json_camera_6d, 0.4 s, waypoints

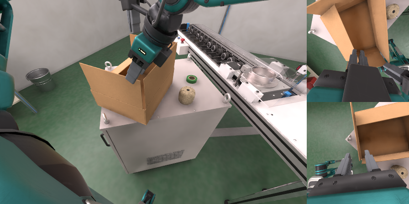R -49 -82 355, -45 44 77, 43 -65 62, 40. L -66 -261 441, 0 69 72, 57 59 -57, 10. Camera 1254, 0 -69 -72
{"right": {"position": [-0.049, -0.082, 0.355], "rotation": [-0.784, -0.612, -0.105, 0.428, -0.654, 0.624], "gripper": 0.040}, "left": {"position": [-0.066, -0.261, 0.441], "rotation": [0.825, -0.410, 0.389, 0.565, 0.594, -0.573], "gripper": 0.010}}

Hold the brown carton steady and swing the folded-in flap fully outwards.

{"right": {"position": [-0.051, -0.080, 0.358], "rotation": [-0.784, -0.612, -0.105, 0.428, -0.654, 0.624], "gripper": 0.040}, "left": {"position": [-0.066, -0.253, 0.449], "rotation": [0.823, -0.413, 0.389, 0.567, 0.593, -0.571], "gripper": 0.010}}
